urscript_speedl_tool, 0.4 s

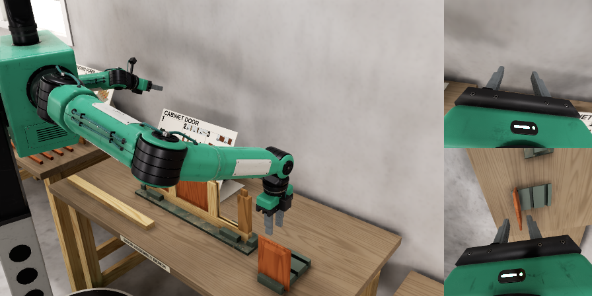R 123 777 1013, 0 100 0, 67 0 75, 38. L -328 664 1919, 61 42 67, 74 -1 -67, 60. Base. Camera 1775, -1 46 89, 100 3 0

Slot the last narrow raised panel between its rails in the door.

speedl(in_tool([-0.017, -0.005, 0.032, 0.00, 0.00, 0.00]), a=5) # right
rq_move(168) # right
speedl(in_tool([0.000, 0.000, 0.000, 0.00, 0.00, 0.00]), a=5) # left
rq_move(115) # left
set_base([0.000, 0.000, 0.000])
